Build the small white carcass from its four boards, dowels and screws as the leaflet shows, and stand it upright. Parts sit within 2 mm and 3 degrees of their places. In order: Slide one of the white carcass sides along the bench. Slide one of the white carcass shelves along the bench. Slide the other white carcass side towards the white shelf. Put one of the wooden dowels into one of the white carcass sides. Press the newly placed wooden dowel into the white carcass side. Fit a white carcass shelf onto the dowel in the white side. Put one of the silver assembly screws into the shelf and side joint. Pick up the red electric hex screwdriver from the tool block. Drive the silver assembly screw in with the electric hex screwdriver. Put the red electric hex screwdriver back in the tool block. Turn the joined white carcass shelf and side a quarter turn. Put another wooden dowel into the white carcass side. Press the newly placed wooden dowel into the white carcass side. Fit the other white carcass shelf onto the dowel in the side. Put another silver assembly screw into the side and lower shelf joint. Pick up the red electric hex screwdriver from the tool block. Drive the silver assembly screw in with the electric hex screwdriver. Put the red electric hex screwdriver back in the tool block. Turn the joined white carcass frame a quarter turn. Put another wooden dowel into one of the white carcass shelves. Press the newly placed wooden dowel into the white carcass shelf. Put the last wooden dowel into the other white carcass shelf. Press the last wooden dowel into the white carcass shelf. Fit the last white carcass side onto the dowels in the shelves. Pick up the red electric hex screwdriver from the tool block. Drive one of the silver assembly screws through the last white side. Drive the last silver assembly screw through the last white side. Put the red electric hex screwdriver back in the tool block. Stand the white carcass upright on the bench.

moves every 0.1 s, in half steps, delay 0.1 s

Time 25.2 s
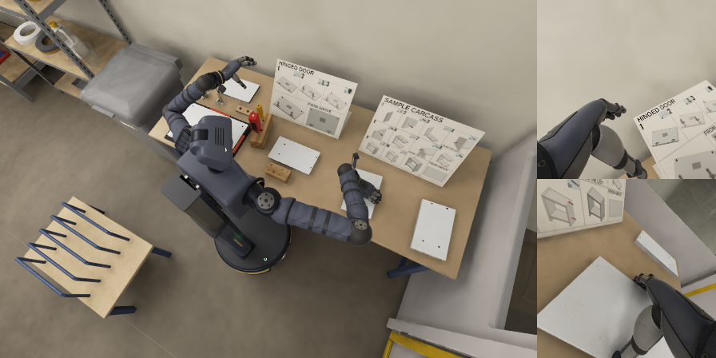C566 R574820366499600500592501461096t515465608i522624612m504624613r488623611l472617592e546741302 L445742492562574526452562438096t515512623i521394624m504394625r487393622l472396602e340772469

R561506448500496498500r499500500
R558504449500496498500
R558506449498494498500r500501500
R558506449498494498500t500504503r501500500
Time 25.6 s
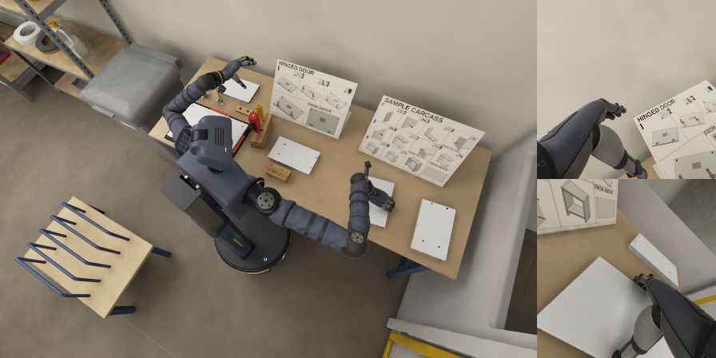C566 R587820355499600501594501465096t515465607i522624612m504624613r487623611l472617592e541743292 L445742492562574526452562438096t515512623i521394624m504394625r487393622l472396602e340772469

R553506452498494500500r500498501
R548506457t500503502r500498501
R530506474500498498500t500501500i499500500r499500500
R511506488t500499499i500501499m500501499r500502499l500501499
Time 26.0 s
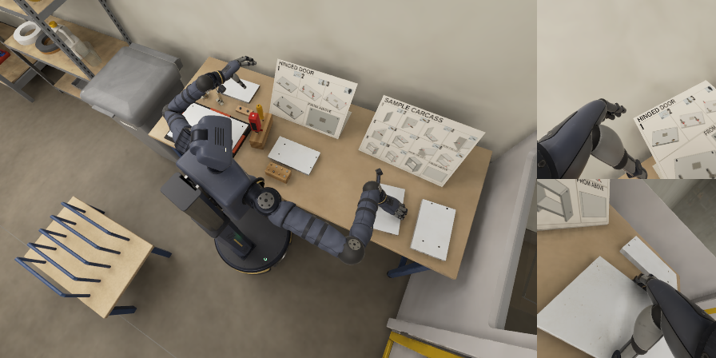C566 R598820347499600500595501468096t515465607i522624612m504624613r487623611l472617592e538744287 L445742492562574526452562438096t515512623i521394624m504394625r487393622l472396602e340772469

Ri500502498m500503498r500503498l500502498
Ri500503498r500503498
Rr500502498
Ri500501499l500501499
Rt499501500
hold
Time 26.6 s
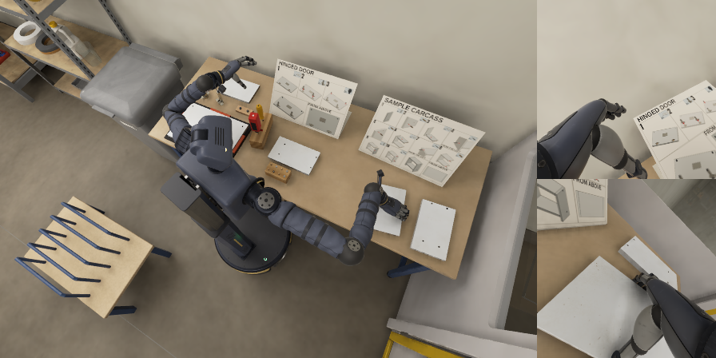C566 R598820346499600501595501468096t515463605i522627609m504627611r487627608l471620590e538744287 L445742492562574526452562438096t515512623i521394624m504394625r487393622l472396602e340772469

Rt498501501
hold
R500502498
R500492498t498501501
R500480498
R502468500
R499458504498498500500t501500500i500502498m500503498r500505496l498506493
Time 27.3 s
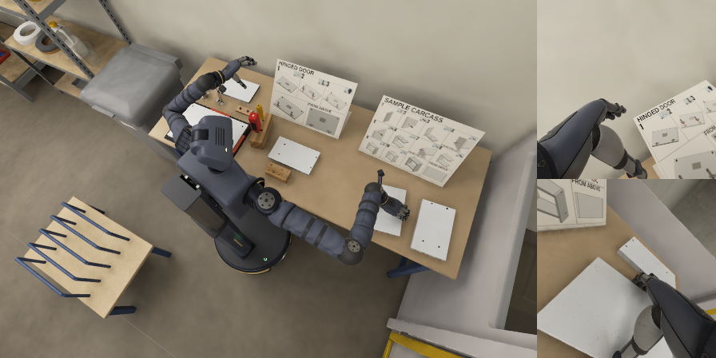C566 R598818346499600501595501468096t514464607i522627609m504627611r487627608l471620590e537744286 L445742492562574526452562438096t515512623i521394624m504394625r487393622l472396602e340772469

R487452522500490502500l498505494
R474452543501482504500t501499499i500502498m500502498r500503497l499504495
R462458561501476506500m500501499
R453464576501470506500
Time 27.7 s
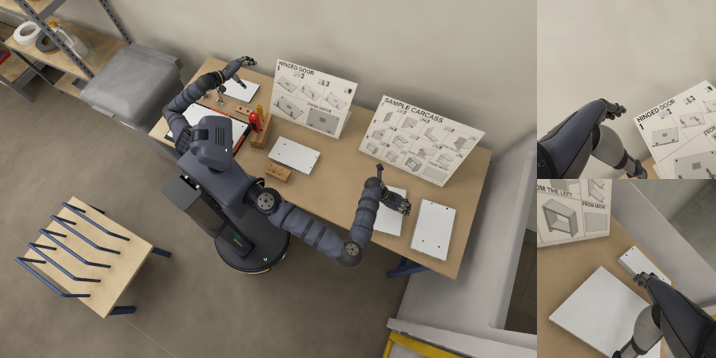C566 R596808350498600501597502475096t514464606i522629607m504630609r487631605l469625584e536743285 L445742492562574526452562438096t515512623i521394624m504394625r487393622l472396602e340772469

R444470580501470506500
R438478578501470506500e518482529 Le502500500
R434484576501470506500
R433486573501472506500
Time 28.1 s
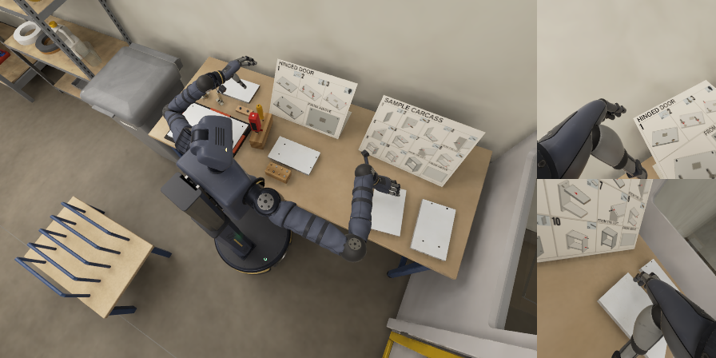C566 R583802367493600500600507498096t515463606i522630607m504630608r487631605l469625583e540741290 L445742492562574526452562438096t515512623i521394624m504394625r487393622l472396602e340772469

R427494570499472506500
R425496570501472504500
R424500567501474504500e519482545
R423502563501474504500e518482549
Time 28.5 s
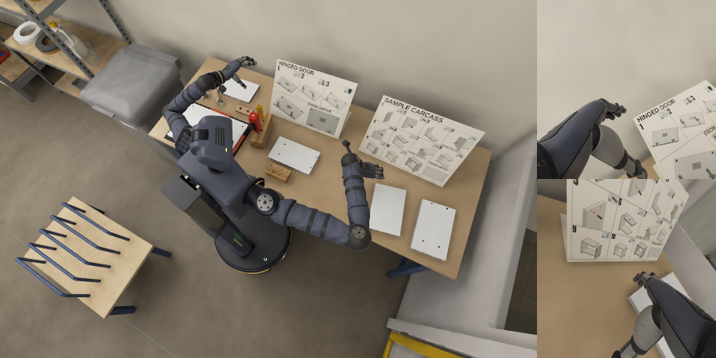C566 R567799383490599498598510519096t515463606i522630607m504630608r487631605l469625583e544738298 L445742492562574526452562438096t515512623i521394624m504394625r487393622l472396602e340772469

R419502560503474503500e516488551
R416504557503474503500e515490552
R416506555503472503500e513486552
R415506553506472501500
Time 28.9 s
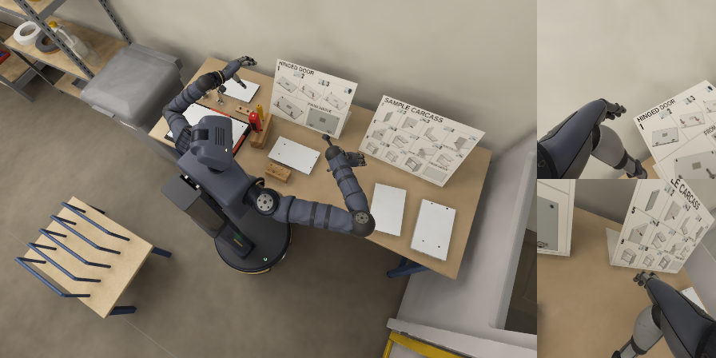C566 R549800396489599497592512538096t515463606i522630607m504630608r487631605l469625583e548734310 L445742492562574526452562438096t515512623i521394624m504394625r487393622l472396602e340772469

R413508551506472501500
R412508548506472501500
R410510546506472499500
R409510543507472497500e507498571
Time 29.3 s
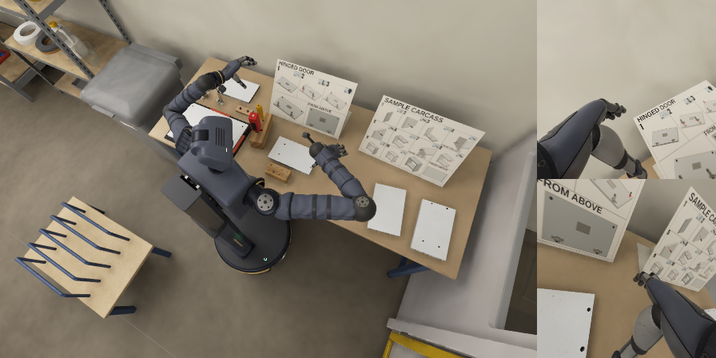C566 R530802408489599498581510558096t515463606i522630607m504630608r487631605l469625583e550733323 L445742492562574526452562438096t515512623i521394624m504394625r487393622l472396602e340772469

R406514539507470497500e502498576
R406516537507468495500e497502581
R406520535506470493500
R411522534504470493500
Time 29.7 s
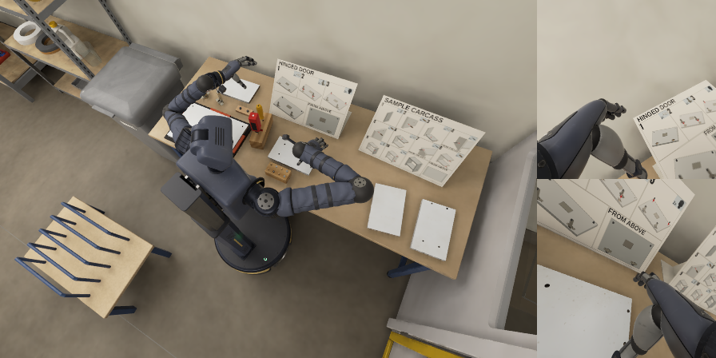C566 R509805417492600500566505575096t515463606i522630607m504630608r487631605l469625583e550733340 L445742492562574526452562438096t515512623i521394624m504394625r487393622l472396602e340772469

R422526528500472492500
R438524521500478492500e477510577
R463516512499488494500e485506548
Re494504517
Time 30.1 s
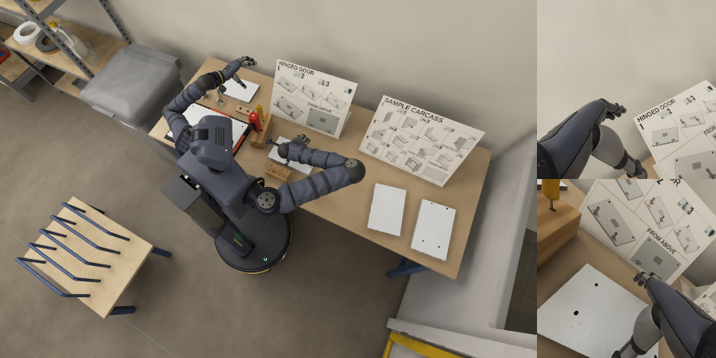C566 R492810423499600500549500587096t515463606i522630607m504630608r487631605l469625583e546736360 L445742492562574526452562438096t515512623i521394624m504394625r487393622l472396602e340772469

hold
hold
hold
hold
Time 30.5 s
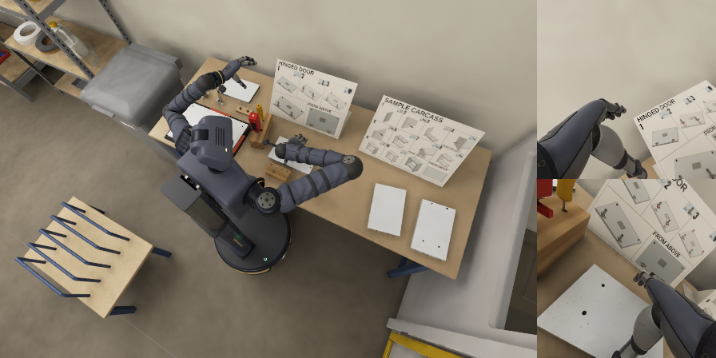C566 R491811423500600500548500588096t515463606i522630607m504630608r487631605l469625583e545737362 L445742492562574526452562438096t515512623i521394624m504394625r487393622l472396602e340772469

R502510498
R505522497
R504526499
R502522500
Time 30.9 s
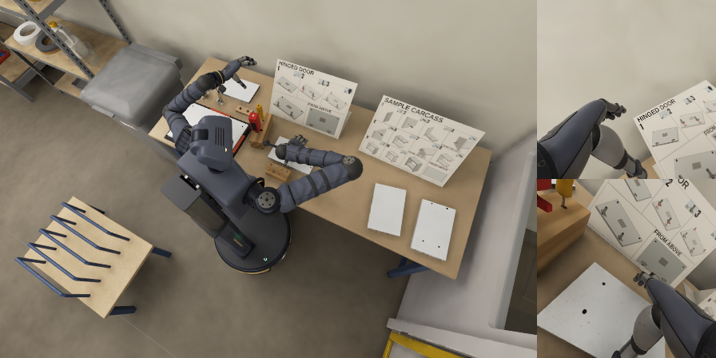C566 R491813423500600500548500588096t515463606i522630607m504630608r487631605l469625583e546738362 L445742492562574526452562438096t515512623i521394624m504394625r487393622l472396602e340772469

R500518500
R498516500
R498514500
R500512500
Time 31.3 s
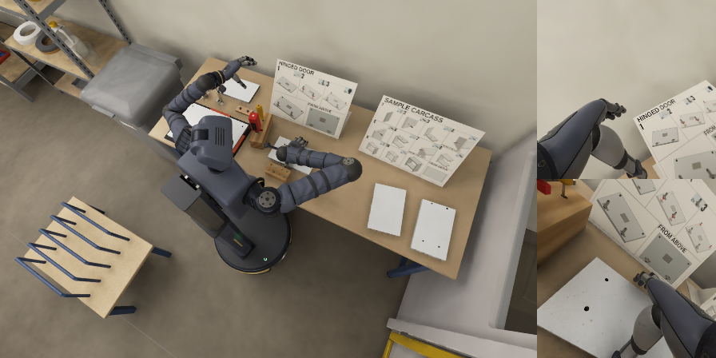C566 R492818423500600500548500588096t515463606i522630607m504630608r487631605l469625583e545742362 L445742492562574526452562438096t515512623i521394624m504394625r487393622l472396602e340772469

R500508500
hold
hold
Rt501504504i499496504m500496504r500495504l501497504
Rt501512510i499488510m500488510r500488510l503490511
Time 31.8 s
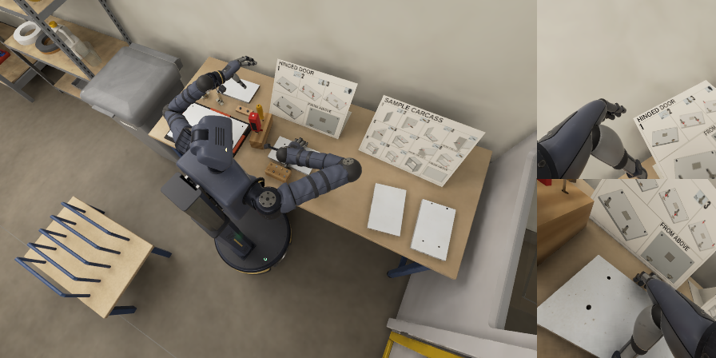C566 R491819423500600500548500588096t515463606i522630607m504630608r487631605l469625583e545743362 L445742492562574526452562438096t515512623i521394624m504394625r487393622l472396602e340772469

Rt500510509m500488510r500488510
Rt500501500i500493505m500494504r500495504l501495505
Rt500503501i500499499m500502497
Rt500504502
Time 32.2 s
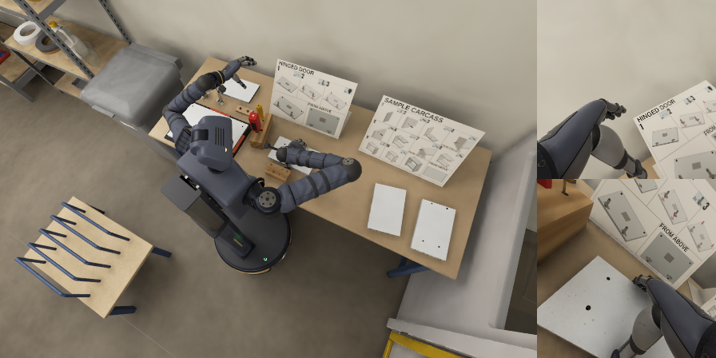C566 R492819423500600500548500588096t515466610i521623613m504622617r487622613l472616594e545743362 L445742492562574526452562438096t515512623i521394624m504394625r487393622l472396602e340772469

R503504495500502502500t500510507i500497502m500499500l500499501e498496500
R518502485500512500500t500508506i500497503m500496502r501500500
R536502475500524500500i500496503r500499500
R549504466500530500500t499505503m500497501r500498501
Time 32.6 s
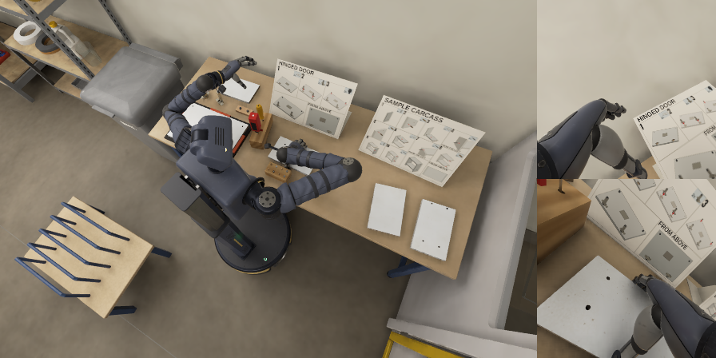C566 R493819422500600500551500586096t516468611i521624613m504623615r488623612l472614595e546742362 L445742492562574526452562438096t515512623i521394624m504394625r487393622l472396602e340772469

R551504462500532500500i500495503
R554504461500534500500t498504502i499493503m500496502e511502459
R554504461500534498500e511500459
R553504463500534498500i499491504m500493502r500496502e509502459
